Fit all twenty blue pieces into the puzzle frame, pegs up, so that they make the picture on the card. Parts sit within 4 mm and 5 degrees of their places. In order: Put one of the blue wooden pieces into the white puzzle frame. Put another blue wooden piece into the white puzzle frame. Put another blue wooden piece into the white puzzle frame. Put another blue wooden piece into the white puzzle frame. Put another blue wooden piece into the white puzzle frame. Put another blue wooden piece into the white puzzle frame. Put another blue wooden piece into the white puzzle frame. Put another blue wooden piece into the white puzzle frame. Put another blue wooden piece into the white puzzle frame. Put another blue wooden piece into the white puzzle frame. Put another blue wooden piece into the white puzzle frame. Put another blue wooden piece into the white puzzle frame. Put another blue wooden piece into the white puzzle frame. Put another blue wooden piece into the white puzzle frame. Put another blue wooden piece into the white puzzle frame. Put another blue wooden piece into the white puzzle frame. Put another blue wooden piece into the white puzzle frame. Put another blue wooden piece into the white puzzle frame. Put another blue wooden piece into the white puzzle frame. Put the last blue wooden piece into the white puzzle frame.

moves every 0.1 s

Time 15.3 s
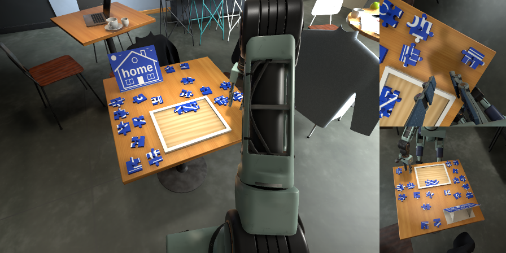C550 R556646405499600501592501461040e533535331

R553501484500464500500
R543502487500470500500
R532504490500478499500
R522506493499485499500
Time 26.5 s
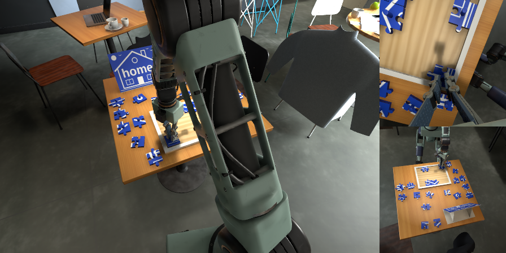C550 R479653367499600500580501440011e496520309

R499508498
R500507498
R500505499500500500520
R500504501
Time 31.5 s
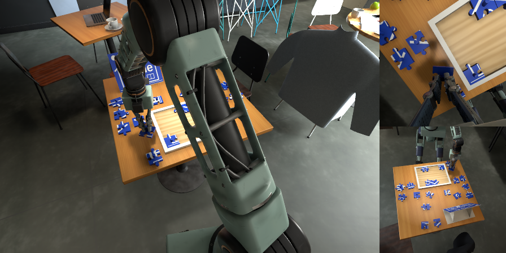C550 R455646373499600500599501517011e492525312

R515500505500454500500
R515500505500453500500
R515499505500454500500
R515499506500453500500
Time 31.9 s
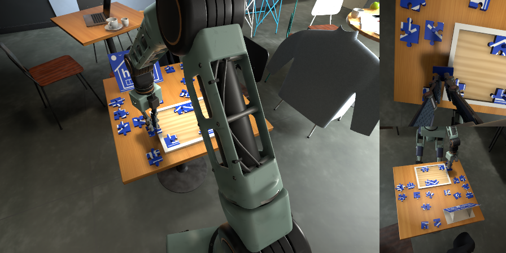C550 R462645376499600499564501577011e500524316

R514500506500453500500
R514500505500455499500
R515500505500455499500e515501506
R515501506500454500500e516501506
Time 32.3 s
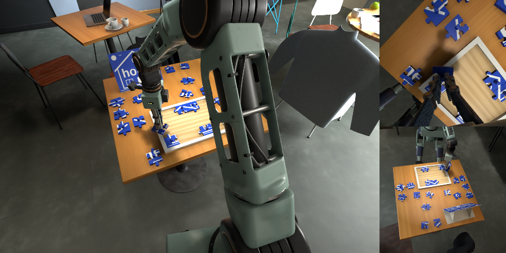C550 R468645378501600499501501600011e508524319

R515501506500454500500
R513501505500459500500
R511501504500466500500
R508504503500475500500
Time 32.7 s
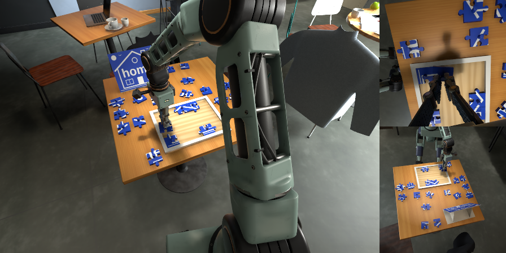C550 R474646380501600500447501584011e515525322

R505507502500483500500
R502511501500491500500
R501513500
R500511500
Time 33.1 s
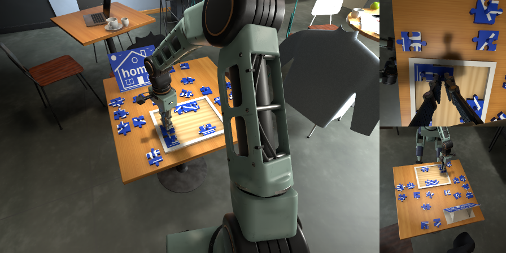C550 R474651381501600499437501578011e516527324

R500508500500500500500
hold
hold
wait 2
R500501500
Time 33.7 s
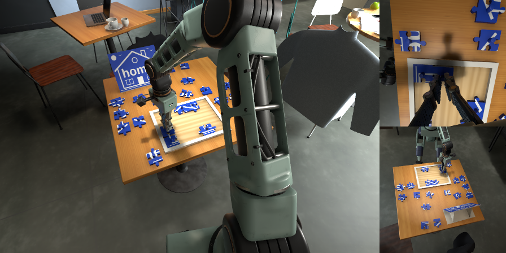C550 R474652381501600499437501578011e516528325

R500503499
R500507500500499500500
R500510500
R500508500500499500500
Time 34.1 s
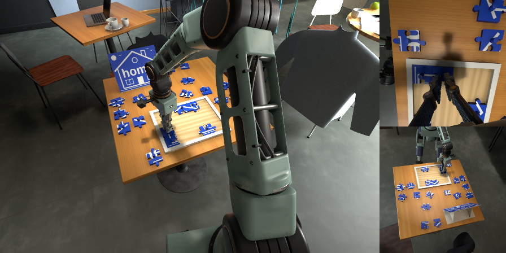C550 R474655381501600499436501577011e516530326

R500505500500500500520
R500504500500500500500
R500505500
hold
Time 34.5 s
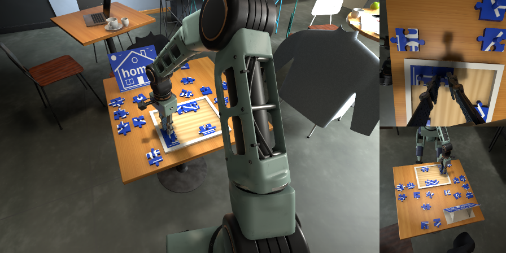C550 R474657381501600499436501577030e515531327

hold
hold
hold
hold
R500493499
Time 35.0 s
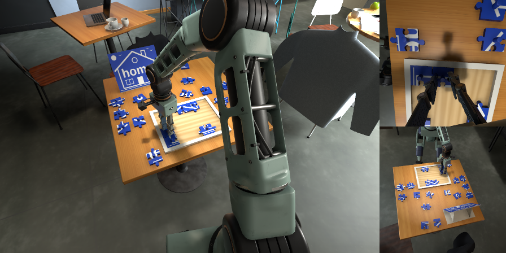C550 R474657381501600499436501577031e515530327

R499485499500500500509
R496477500
R490474502
R477480504
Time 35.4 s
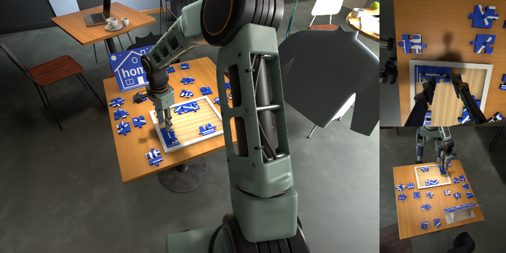C550 R471647381501600500436501577040e515527324

R463489506500501500500
R450496507
R442498508500502500500
R438500508
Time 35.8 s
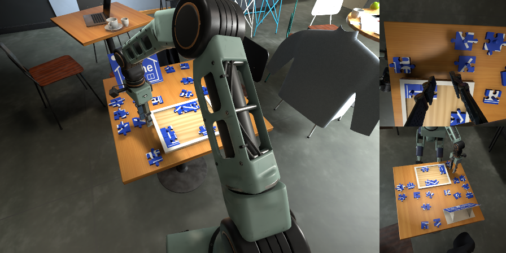C550 R449645385501600499438501578040e505533327

R439502508500501500500
R446502508500501500500
R455502507501502501500
R468504506
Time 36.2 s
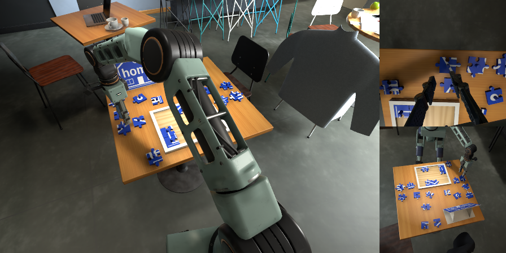C550 R427646388501600499440502580040e489547331

R478507504
R489505503
hold
hold
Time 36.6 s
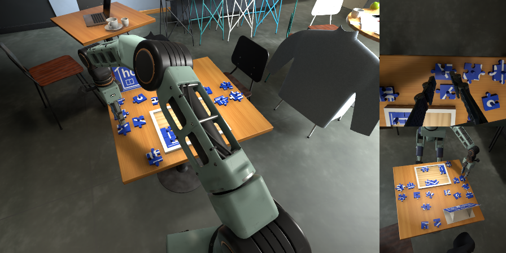C550 R423647389501600499440501580040e484552332

hold
R499513501500500500496
R499524502500500500492
R499527502
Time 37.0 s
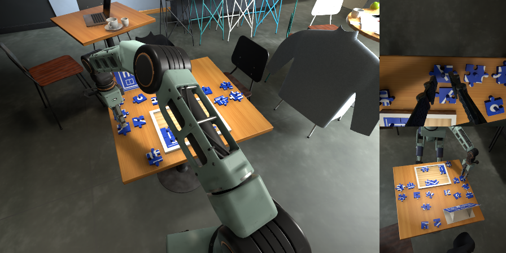C550 R423654390501600499440501580032e484555332

R500521501500500500467
R500514500
R500507500
hold
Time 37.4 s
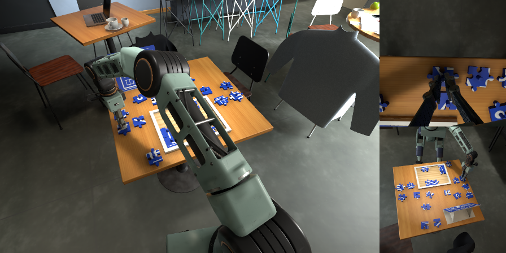C550 R423659390501600499440501580011e483558334

hold
hold
R500493500
R500485500
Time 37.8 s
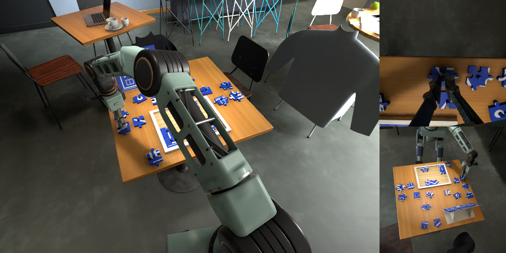C550 R423657390501600499440501580011e483557333

R501476501500504500500
R504474501500509500500
R510478501500518500500
R515483501500527500500
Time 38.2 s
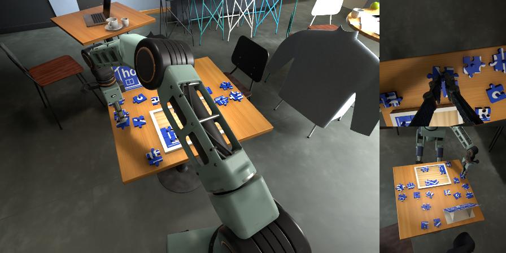C550 R426647390500600500457500590011e485551331

R519491501500536500500
R522496502500544500500
R524499502500547500500
R524499502499546500500
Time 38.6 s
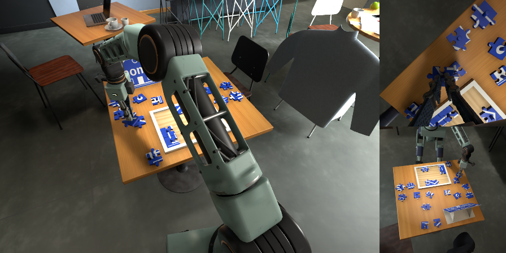C550 R436645390500600500520500598011e488544329

R524499503499547500500
R524499504500547500500
R523500503500546499500
R523500503500546499500
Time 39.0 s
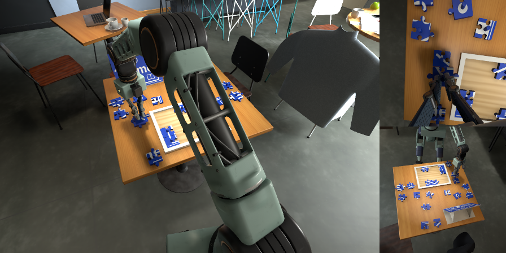C550 R446645391500600499578501562011e490539326

R524501503500547500500
R525501503500548500500
R525500503500547500500
R524500503500546499500
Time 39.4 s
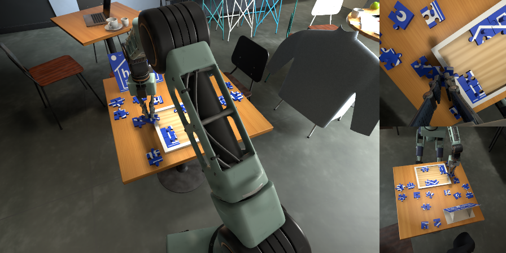C550 R456645392499600500600501497011e491535323

R524500503500546499500
R524500502500546500500
R521500502500541500500
R518502501500535500500
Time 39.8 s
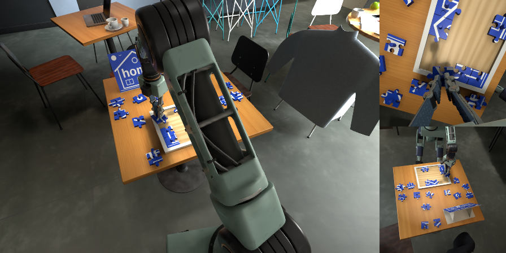C550 R466646393499600500578501437011e491533321

R513506501500526499500
R509508500500518499500
R504511500500509500500
R501513500
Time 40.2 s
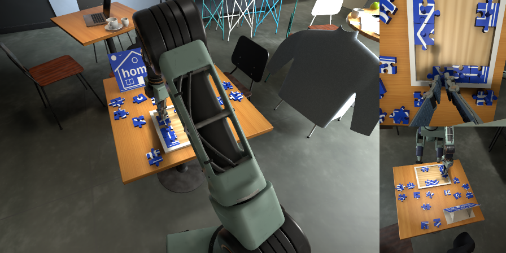C550 R469650393500600500562500421011e490534321

R500512500
R499508500
R500504500
hold
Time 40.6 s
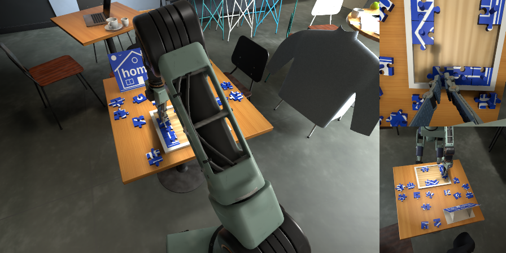C550 R469653393500600500562500422011e489535322

hold
hold
R500500500500501500500
R500501501
R499505500500499500500
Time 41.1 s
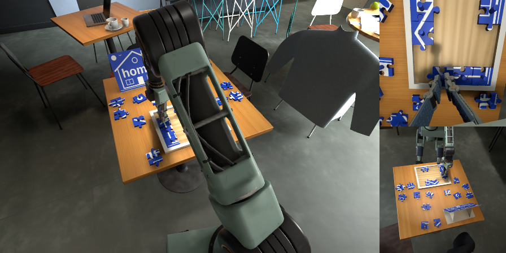C550 R469653393500600500561501421011e489535322

R499509499500498500500
R500508498
R500505499500499500520
R500503500
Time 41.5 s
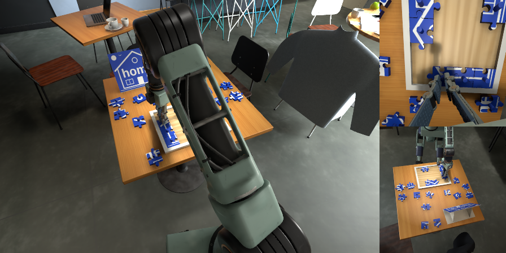C550 R468656393500600500563500422015e489537323

R500503500
hold
R500501500
hold
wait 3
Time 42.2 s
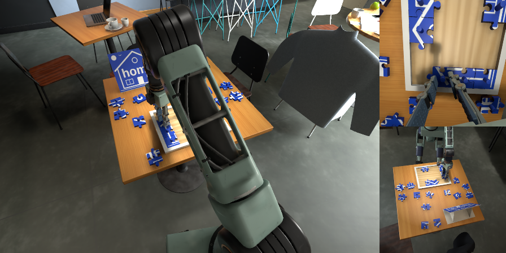C550 R468657393500600500563500422031e489537324

R500493500
R500484500500501500509
R496477501
R491476502500502500500
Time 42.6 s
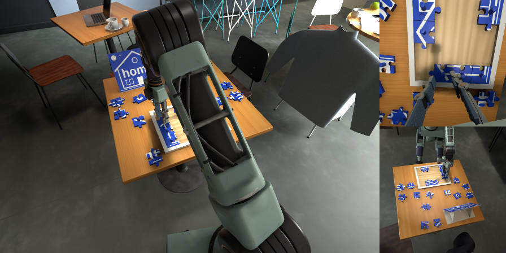C550 R467650393500600500562501422040e489535322

R481483505500505500500
R471491507500508500500
R461499508500511500500
R455500509500513500500
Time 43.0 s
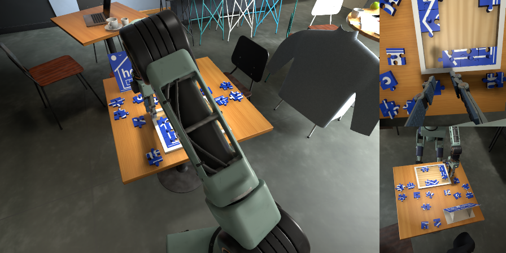C550 R454646397500600500551501414040e484538322

R458500508500512500500
R463500507500510500500
R472503506501507501500
R482506504501505501500
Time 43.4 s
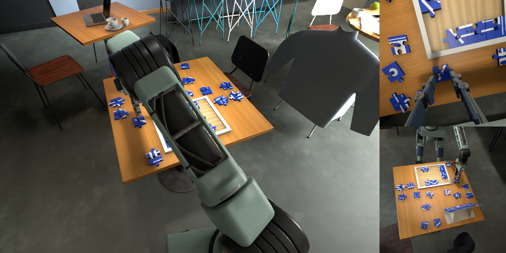C550 R440647400500600501539501408040e476549324

R492504503
hold
hold
R500500500
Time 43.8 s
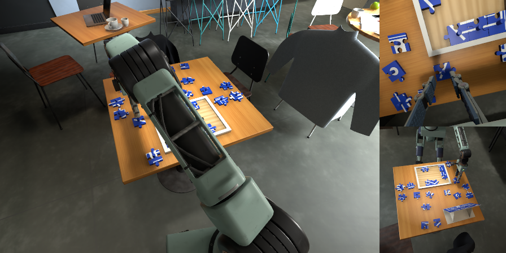C550 R438647400500600501537501407040e475551325

R500502500500500500496
R500512500
R501522500500500500493
R501525500
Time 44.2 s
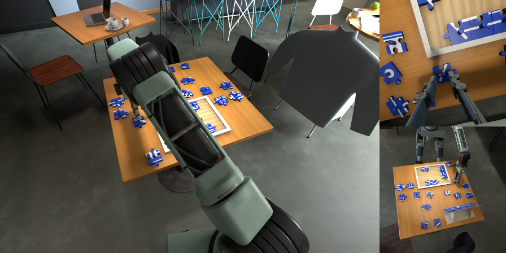C550 R438654400500600501537501407032e475553326

R501521500500500500468
R500513499
R500506499
hold
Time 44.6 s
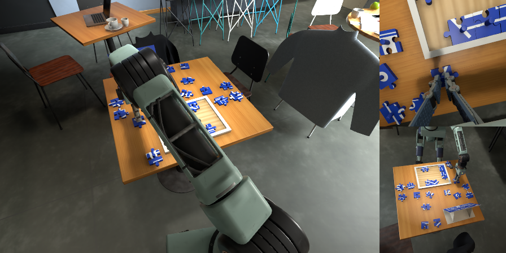C550 R438658400500600501537501407011e474556327

hold
hold
R500493500
R500484500500499500500
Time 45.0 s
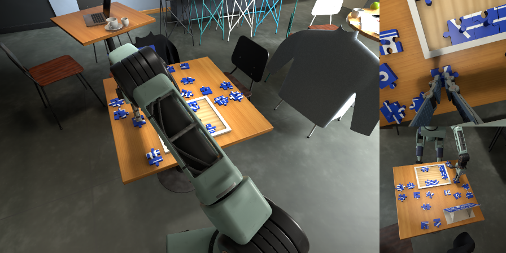C550 R439657400500600501538501407011e474555326

R503476500500496500500
R508475501500491500500
R517479502500482500500
R526485504500473500500
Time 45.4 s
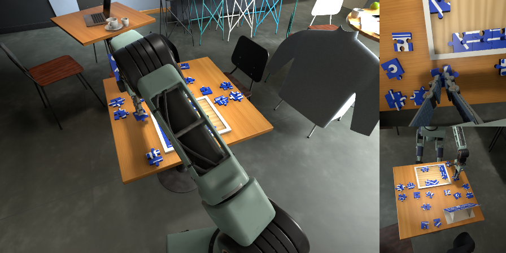C550 R444647400499600501556501417011e478548325

R534492506499464500500
R540497508499457500500
R543499509500453500500
R543498508500453500500
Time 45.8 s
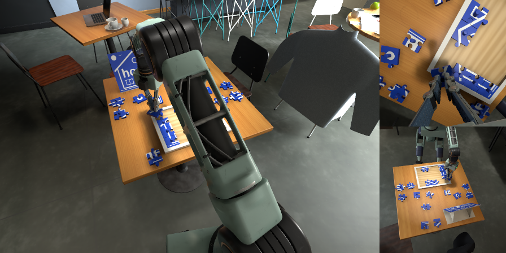C550 R461645403499600500594501467011e489542328

R542499508500453500500
R542500508499453499500
R541500508500454499500
R542500508500453500500
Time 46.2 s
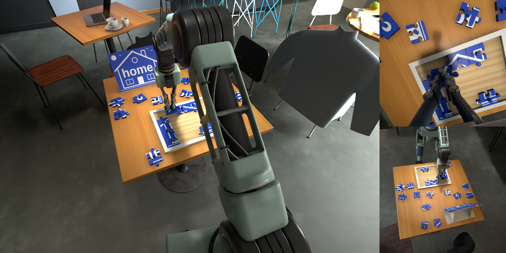C550 R480645406500600500593501536011e503538331

R542499508500453500500
R542499507500453500500
R542499507500453500500
R543499507500453500500
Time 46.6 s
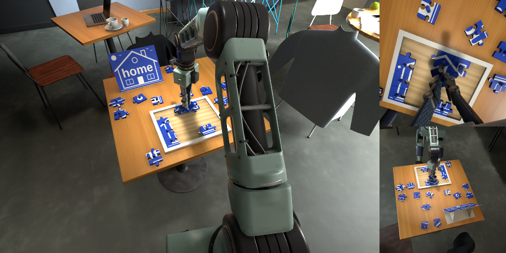C550 R498645409500600499547501588011e517537333

R543500508500453500500
R541501508500454499500
R538501507500459499500
R533502506500465500500
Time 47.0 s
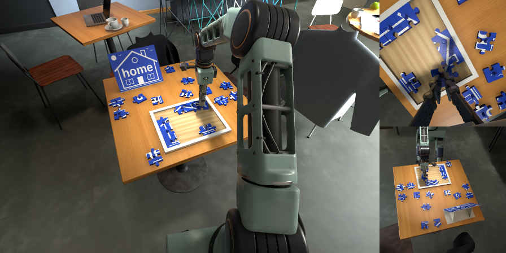C550 R516645412501600499485501599011e530538334

R525504505500473500500
R515508504500483500500
R506511502500492500500
R501514501
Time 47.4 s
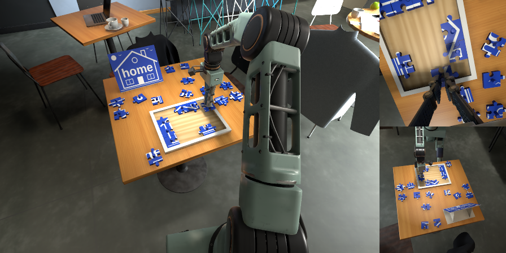C550 R521649414500600499463501593011e536541335

R499512500
R500509500
R500504500501499500500
hold
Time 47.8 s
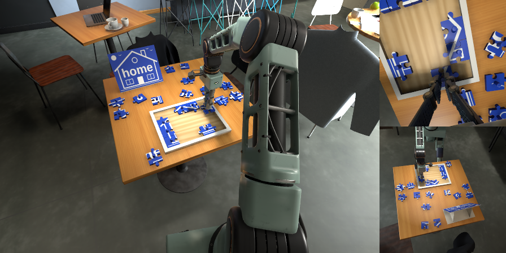C550 R521652413500600500463500593011e536543336

R500499500500500500500
hold
hold
R499501500
R498502501
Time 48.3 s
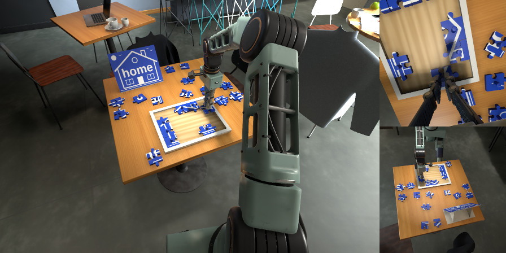C550 R521652414500600499463501593011e536543336

R499506501
R501509501
R501508500
R500505500500500500520
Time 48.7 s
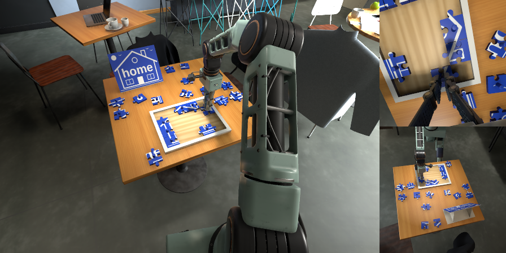C550 R521655414500600499463501593011e536544337

R500504500
R500504501
R500503500
hold
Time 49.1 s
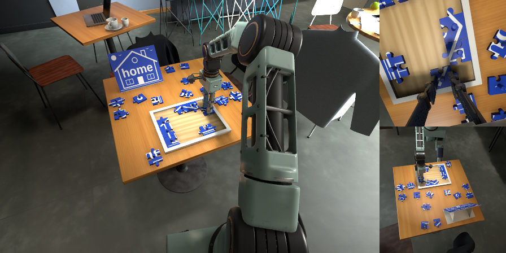C550 R521657414500600499463501593031e536545338

hold
hold
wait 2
R500492500
R499484500500500500509
